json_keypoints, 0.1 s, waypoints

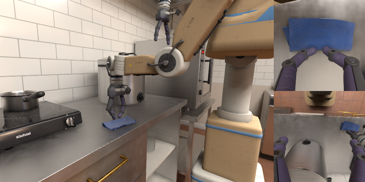R 348 0 1296, 0 0 -100, 0 100 0, 126, tips 0 -74 146, 0 74 147. L 439 250 937, -1 0 -100, 13 99 0, 12, tips 0 15 146, 0 -14 146. Camera -11 733 1159, 57 -81 -16, -82 -58 1
{"right": {"points": [347.8, 0.5, 1416.0, 347.6, -72.9, 1296.1, 347.5, 73.2, 1295.8], "thumb": [0.0, -74.4, 146.1], "index": [0.0, 73.6, 146.7]}, "left": {"points": [439.9, 249.4, 1056.9, 441.2, 265.3, 936.9, 437.2, 233.8, 936.9], "thumb": [0.0, 14.7, 146.2], "index": [0.0, -13.7, 146.2]}}

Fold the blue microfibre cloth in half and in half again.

{"right": {"points": [347.3, 0.5, 1416.0, 347.2, -72.7, 1296.1, 347.2, 73.4, 1295.9]}, "left": {"points": [440.1, 248.0, 1037.5, 442.6, 264.7, 917.6, 438.2, 232.7, 917.4], "thumb": [0.0, 15.1, 145.6], "index": [0.0, -14.1, 146.3]}}
